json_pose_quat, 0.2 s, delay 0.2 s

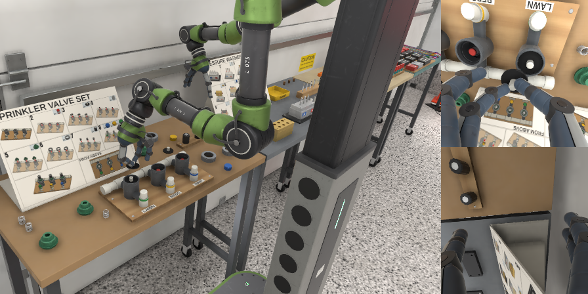R 643 -224 171, 0 0 -100, 100 0 0, 126, tips 0 -75 146, 12 74 147, -12 74 147. L 394 303 129, 9 -12 -99, -3 99 -12, 20, tips 0 8 145, 12 -45 147, -12 -13 148. Camera -433 893 792, 55 -67 -50, -73 -67 11
{"right": {"position": [0.643, -0.224, 0.171], "rotation": [0.001, -0.707, -0.707, 0.001], "gripper": 0.126, "thumb": [0.000, -0.075, 0.146], "index": [0.012, 0.074, 0.147], "middle": [-0.012, 0.074, 0.147]}, "left": {"position": [0.394, 0.303, 0.129], "rotation": [0.045, -0.018, 0.997, -0.060], "gripper": 0.020, "thumb": [0.000, 0.008, 0.145], "index": [0.012, -0.045, 0.147], "middle": [-0.012, -0.013, 0.148]}}

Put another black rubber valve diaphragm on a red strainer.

{"right": {"rotation": [0.000, -0.707, -0.707, 0.000]}, "left": {"position": [0.380, 0.234, 0.121], "rotation": [0.043, -0.017, 0.997, -0.064], "gripper": 0.005, "thumb": [0.000, 0.002, 0.142], "middle": [-0.012, -0.003, 0.145]}}
